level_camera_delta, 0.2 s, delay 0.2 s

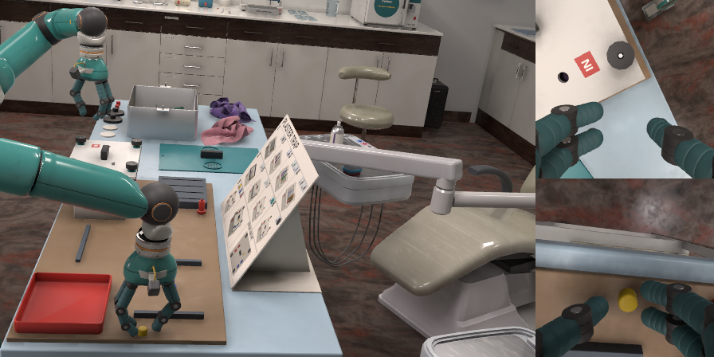R -150 689 988, -5 100 -2, -96 -5 -28, 24, tips 0 -21 145, 12 20 147, -12 20 146. L -413 516 1662, -1 100 0, -92 -1 40, 33, tips 0 26 145, 12 -25 146, -12 -24 146. Base. Camera 720, 4 37 93, 99 -10 0

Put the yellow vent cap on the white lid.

R500506500500500500484t500509500i500492500m500491500 L500500500t500500500i500500500m500500500
